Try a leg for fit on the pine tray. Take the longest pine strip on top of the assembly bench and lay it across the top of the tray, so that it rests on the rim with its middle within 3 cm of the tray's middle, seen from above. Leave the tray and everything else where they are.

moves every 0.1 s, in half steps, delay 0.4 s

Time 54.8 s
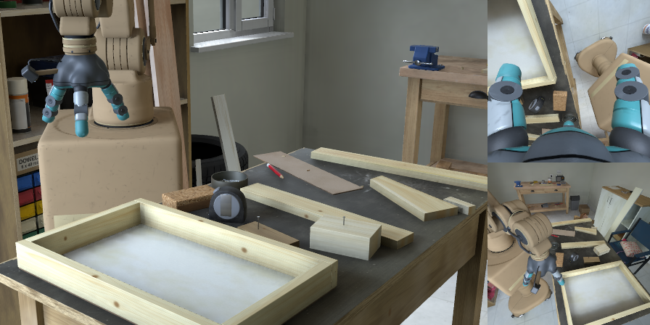C517 R424571556500600500483500599133t500420620i569540620m431540620e422467649

hold
R511500506500496500500t500504500i497498500m503498500
R530502513500490500500t500507500i494497500m506497500
R555506523500484500500t500510500i492495500m508495500
R574508532500478500500t500504501i496498501m504498501
R587508538500474500500t500513503i483490503m517490503
R596508544500472498500t500501499i500500499m500500499
R600510545500470498500t500501498i500500498m500500498
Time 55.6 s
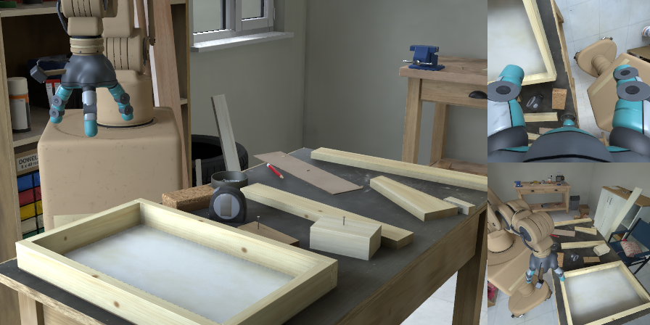C517 R429571558500600500478500598129t500425620i565537620m435537620e422467649

R600510545500470500500t500498499i501501499m499501499
R597510542500470498500t500513501i483490500m517490500
R593510541502470498500t500500499i501501499m499501499
R581508535502476498500t500506500i494496500m506496500
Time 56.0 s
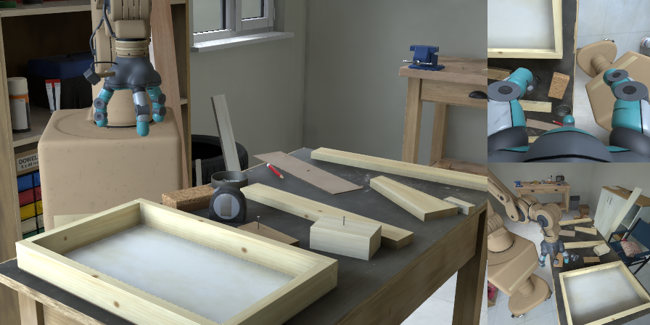C517 R449574567500600500459500591110t500433621i556533622m444533622e425466653

R566506529500480498500t500493498i509505498m491505498
R542504519500488498500t500495499
hold
R502500500
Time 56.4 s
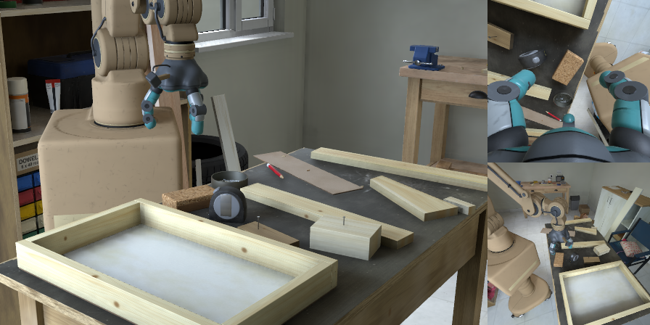C517 R470576576499600500439500579101t500437621i552530621m448530621e429466654

Rt500499500
hold
R510500504500494500500
R526502512500488500500
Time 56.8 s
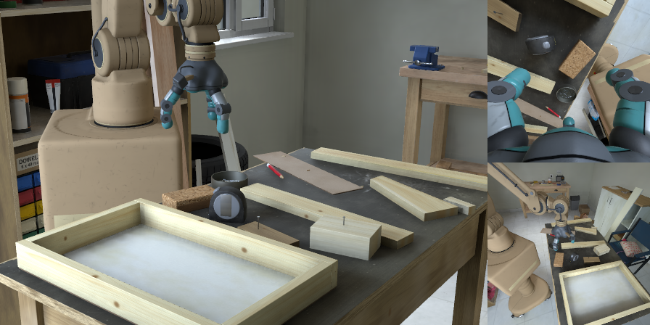C517 R477577579500600500434500575114t500432619i558534620m442534620e431466654

R545504523500480500500
R560504532500472500500
R571506536500468500500
R577508539500466500500
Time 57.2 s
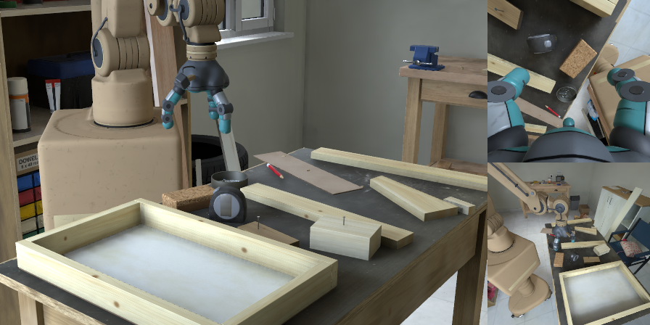C517 R479577580500600500431500573116t500431619i559534620m441534620e431466654

R580508541500464498500
R580506543500464498500
R580506541500464498500
R580508541502464500500
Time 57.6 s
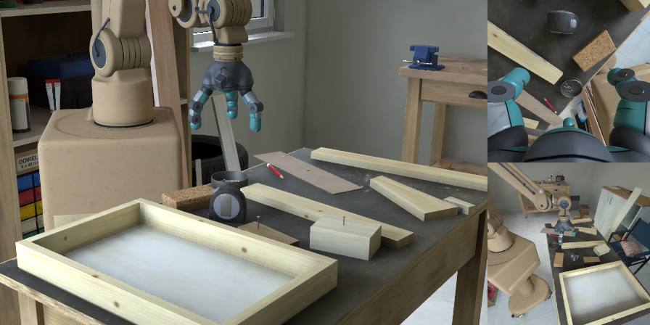C517 R493578587499600500417500556116t500431619i559534620m441534620e435467653

R580508541502464500500
R583508540500464498500
R580508541500464498500
R580508541500464498500
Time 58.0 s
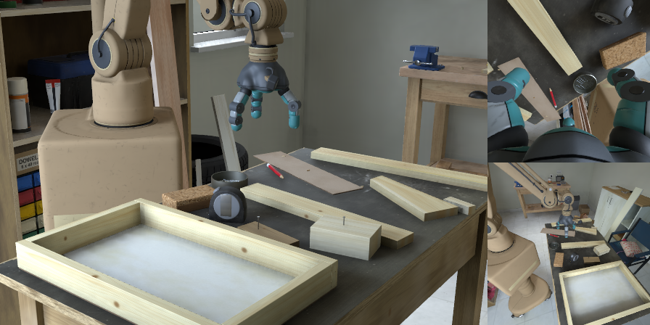C517 R511580596500600499405500531116t500431619i559534620m441534620e442469652

R580508541500464498500
R580506541502464498500
R580506541502464500500
R580508541500464500500
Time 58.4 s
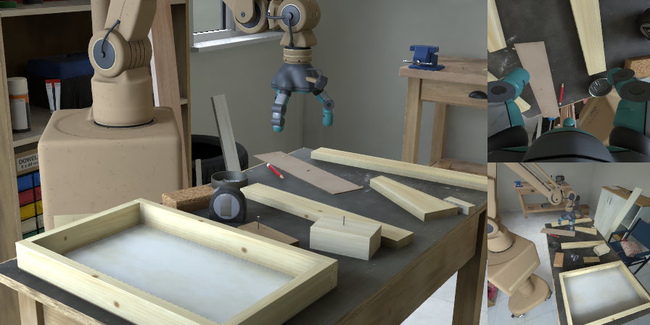C517 R529582606499600500400499504116t500431619i559534620m441534620e452472651

R580508541500464498500
R580508541500464498500
R580508541500464498500
R580508541500464498500
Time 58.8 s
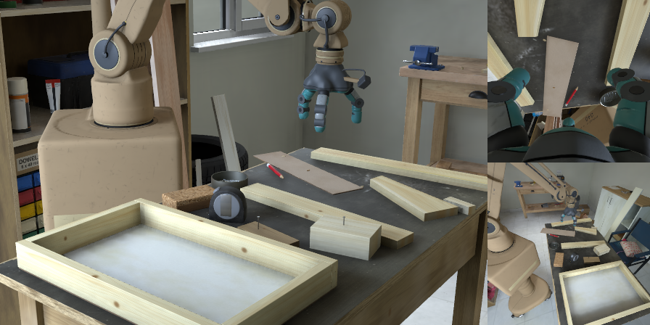C517 R547584615499600500403499476116t500431619i559534620m441534620e462476651

R579510539500464498500
R578512541500464500500
R576518541500466500500
R573524536500468498500
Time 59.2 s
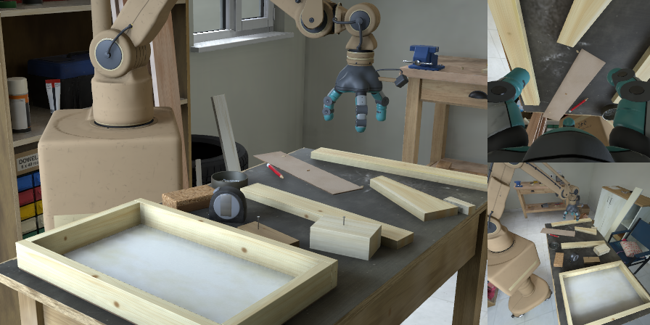C517 R565586624500600500414500449116t500431619i559534620m441534620e474483652

R564528533500470498500
R550532526502474498500
R536534518502482498500
R519534509
